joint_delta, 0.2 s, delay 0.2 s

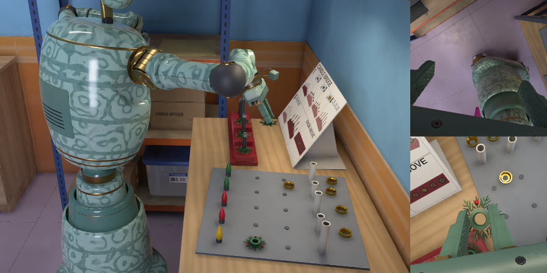R joints 48 103 -41 137 100 -107 -42, 359 -490 216, 21 -44 -87, -90 -44 1, 26. L joints 105 64 -94 129 126 -108 99, 398 262 183, 0 0 -100, 0 -100 0, 110. Torso joints 269. Base. Camera -768 -1257 849, 65 60 -47, 69 -72 1

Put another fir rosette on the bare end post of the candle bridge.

R648208495440706076721494 L503502501501504498500500 T498 B500500500
